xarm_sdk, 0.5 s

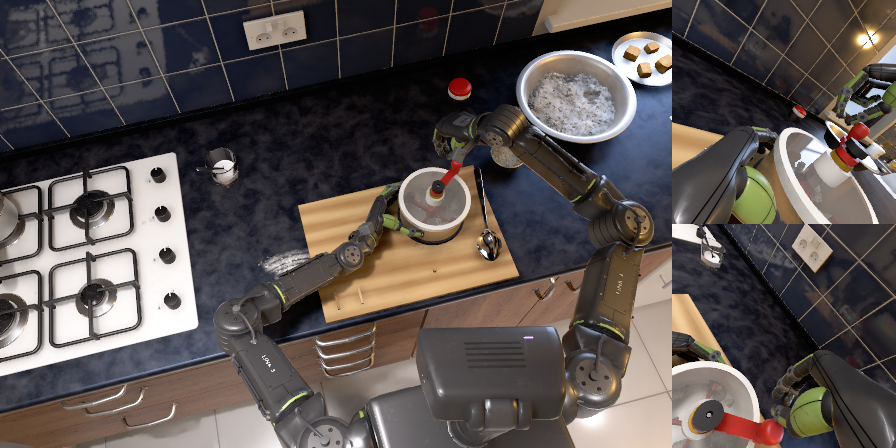R 613 -197 174, 0 1 -100, 91 41 0, 3, tips 16 39 124, 23 57 125, 6 57 126, -10 40 66, -22 39 59. L 550 -103 66, -1 -97 -26, -100 1 0, 96, tips 15 24 116, 21 -112 121, 4 -111 123, -12 -113 118, -27 -103 103. Base. Camera -39 186 1263, 44 -7 -89, -25 -97 -4
right.set_servo_cartesian([613.5, -197.3, 173.9, 179.9, -0.4, 114.4])
right.set_gripper_position(27)
right.move_thumb(15.7, 38.6, 123.9)
right.move_index(23.3, 56.5, 125.1)
right.move_middle(6.1, 56.7, 125.5)
right.move_ring(-9.8, 40.2, 65.8)
right.move_little(-21.7, 39.1, 59.2)
left.set_servo_cartesian([549.8, -103.1, 66.5, -179.8, -74.8, -90.8])
left.set_gripper_position(850)
left.move_thumb(15.0, 23.9, 116.3)
left.move_index(21.0, -112.0, 121.0)
left.move_middle(4.3, -110.8, 122.8)
left.move_ring(-12.3, -113.0, 118.1)
left.move_little(-27.4, -103.1, 102.9)
base.move(0.0, 0.0, 0.0)

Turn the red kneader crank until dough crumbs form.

right.set_servo_cartesian([500.1, -215.0, 173.7, 180.1, -0.4, 114.4])
right.set_gripper_position(37)
right.move_thumb(14.3, 37.1, 124.0)
right.move_index(23.5, 56.5, 125.5)
right.move_middle(6.1, 56.1, 125.5)
right.move_little(-21.5, 39.1, 59.2)
left.set_servo_cartesian([549.3, -105.5, 66.8, -179.8, -74.8, -90.7])
left.move_thumb(15.6, 23.2, 116.8)
left.move_index(21.0, -104.5, 123.7)
left.move_middle(4.5, -108.8, 123.3)
left.move_little(-27.6, -104.2, 102.7)
base.move(0.0, 0.1, 0.0)
